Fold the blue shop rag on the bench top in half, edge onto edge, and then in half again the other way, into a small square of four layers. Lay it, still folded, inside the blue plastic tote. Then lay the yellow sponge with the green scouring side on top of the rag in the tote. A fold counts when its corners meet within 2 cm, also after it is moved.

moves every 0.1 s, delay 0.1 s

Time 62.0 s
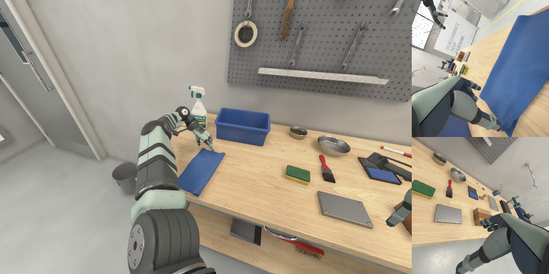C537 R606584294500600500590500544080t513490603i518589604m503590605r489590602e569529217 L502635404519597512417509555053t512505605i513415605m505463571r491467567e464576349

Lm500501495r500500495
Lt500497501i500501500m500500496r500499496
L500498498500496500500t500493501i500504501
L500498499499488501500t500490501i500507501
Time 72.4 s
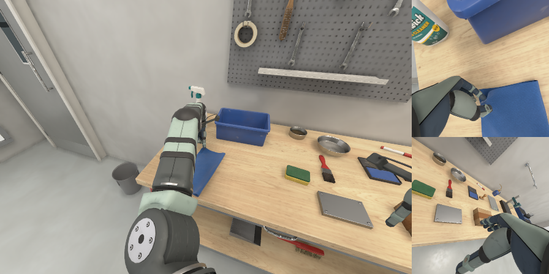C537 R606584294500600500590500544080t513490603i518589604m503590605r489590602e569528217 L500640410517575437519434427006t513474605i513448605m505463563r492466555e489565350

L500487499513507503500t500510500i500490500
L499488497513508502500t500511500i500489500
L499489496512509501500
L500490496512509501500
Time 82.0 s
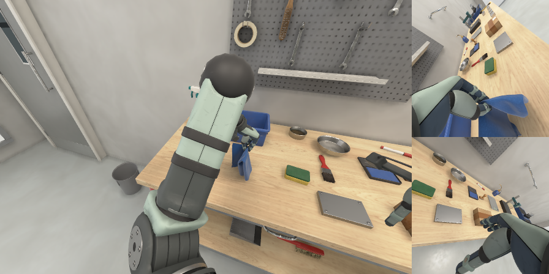C537 R606584294500600500590500544080t513490603i518589604m503590605r489590602e569529218 L548610372500600500401500486002t513472605i518458605m504457605r489461602e512525317

L511500496500506500500
L502499498
hold
hold
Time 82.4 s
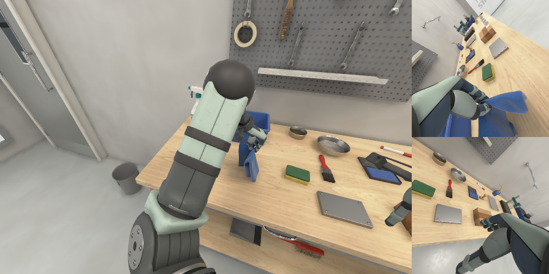C537 R606584294500600500590500544080t513490603i518589604m503590605r489590602e568528218 L552611371500600500400500495002t513472605i518458605m504457605r489461602e513528319

hold
hold
hold
hold
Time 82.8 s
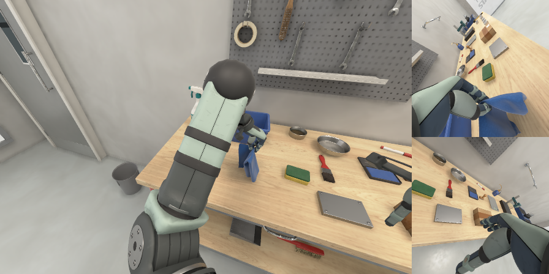C537 R606584294500600500590500544080t513490603i518589604m503590605r489590602e568529218 L552611371500600500400500494002t513472605i518458605m504457605r489461602e513528319

hold
hold
hold
hold
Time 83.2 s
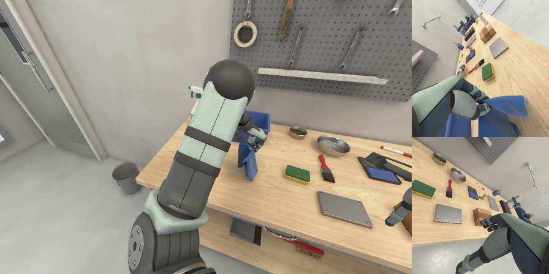C537 R606584294500600500590500544080t513490603i518589604m503590605r489590602e568529218 L552611371500600500400500494002t513472605i518458605m504457605r489461602e513528319

hold
hold
hold
hold
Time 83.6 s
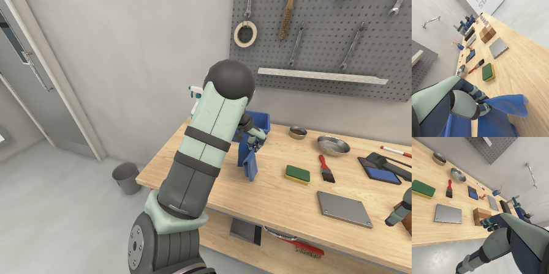C537 R606584294500600500590500544080t513490603i518589604m503590605r489590602e568529218 L552611371500600500400500494002t513472605i518458605m504457605r489461602e513528319

hold
hold
hold
hold
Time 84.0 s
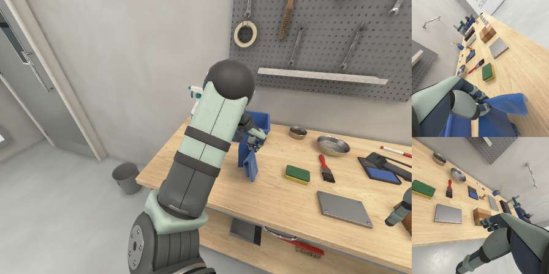C537 R606584294500600500590500544080t513490603i518589604m503590605r489590602e568529218 L552611371500600500400500494002t513472605i518458605m504457605r489461602e513528319

hold
hold
hold
hold
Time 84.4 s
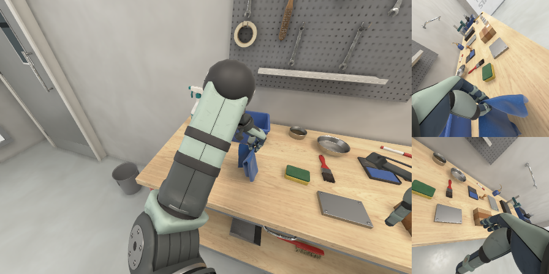C537 R606584294500600500590500544080t513490603i518589604m503590605r489590602e568529218 L552611371500600500400500494002t513472605i518458605m504457605r489461602e513528319

hold
hold
hold
hold
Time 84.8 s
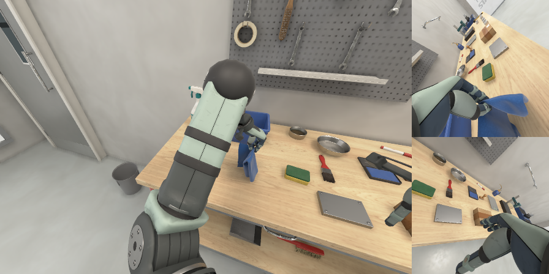C537 R606584294500600500590500544080t513490603i518589604m503590605r489590602e568529218 L552611371500600500400500494002t513472605i518458605m504457605r489461602e513528319

hold
hold
L497501498500507500500
L494504498500513499500
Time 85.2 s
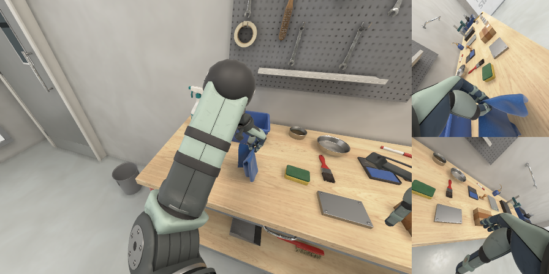C537 R606584294500600500590500544080t513490603i518589604m503590605r489590602e568529218 L552611371500600500400500496002t513472605i518458605m504457605r489461602e513528320

L492505498500515499500
L492505498500515499500
L492505498500516499500
L493504498500514500500
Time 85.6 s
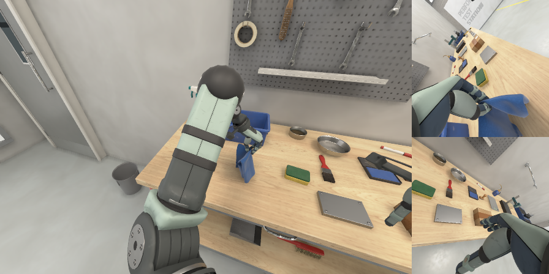C537 R606584294500600500590500544080t513490603i518589604m503590605r489590602e569529218 L549614371501600500402501519002t513472605i518458605m504457605r489461602e510532325

L496502498500508500500
hold
hold
hold
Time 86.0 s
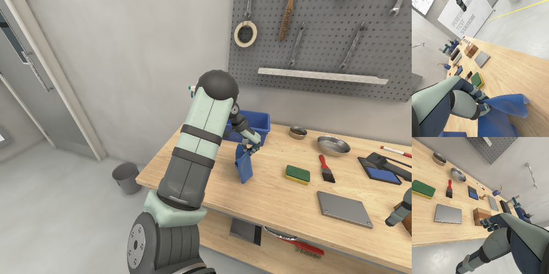C537 R606584294500600500590500544080t513490603i518589604m503590605r489590602e569528217 L548615371502600499404502529002t513472605i518458605m504457605r489461602e508534329

hold
hold
hold
hold
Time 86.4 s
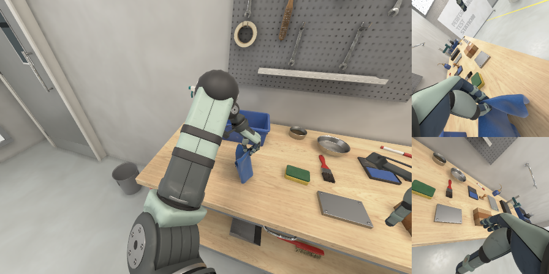C537 R606584294500600500590500544080t513490603i518589604m503590605r489590602e569528218 L548615371502600499404502529002t513472605i518458605m504457605r489461602e508535329

hold
hold
hold
L489504497500501498500
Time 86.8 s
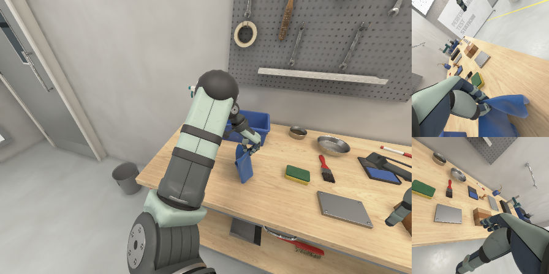C537 R606584294500600500590500544080t513490603i518589604m503590605r489590602e569529218 L548615371502600499404502529002t513472605i518458605m504457605r489461602e508535329

L479510496500500497500
L474511496499499496500e483501507
L473510496499498496500e477499508
L472510495498497496500e479501508
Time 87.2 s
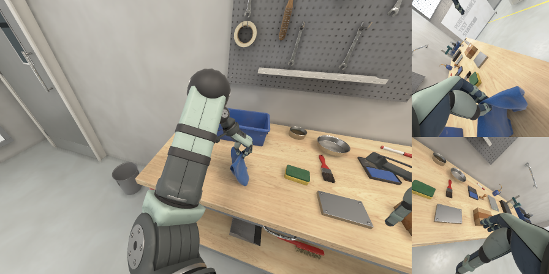C537 R606584294500600500590500544080t513490603i518589604m503590605r489590602e568528218 L539619370507600499404507528002t513472605i518458605m504457605r489461602e504534331

L473509495498497496500e483503507
L473509496499496496500
L475509496499495496500
L484505497
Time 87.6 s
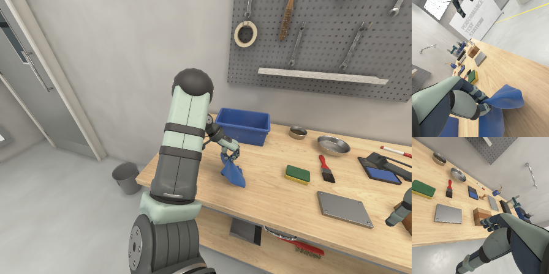C537 R606584294500600500590500544080t513490603i518589604m503590605r489590602e569529218 L528623368513599497403514522002t513472605i518458605m504457605r489461602e496535334

L494501498500499499500
hold
hold
hold
